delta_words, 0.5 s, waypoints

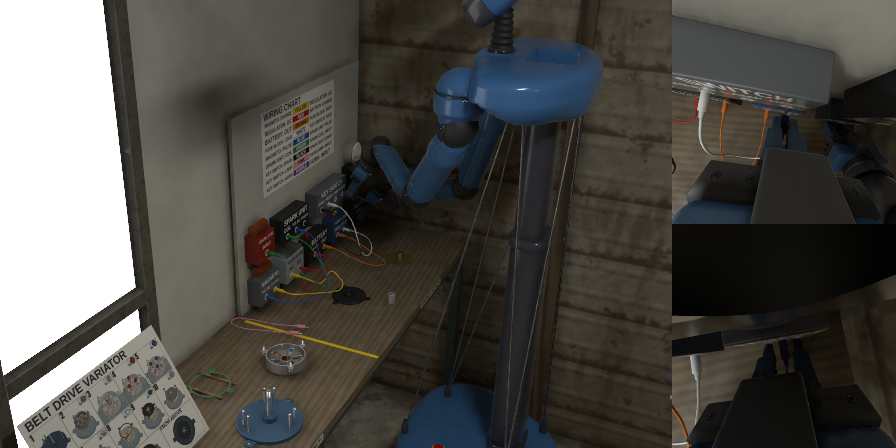R 113 1199 2748, -45 87 21, 44 0 90, 26. L 60 1045 2606, -45 87 22, 43 0 90, 11. Base. Camera 1256, 0 41 91, 100 -1 0

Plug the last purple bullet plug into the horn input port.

R right 0 tipaway 0 L left 3 away 1 close 11 B500500500
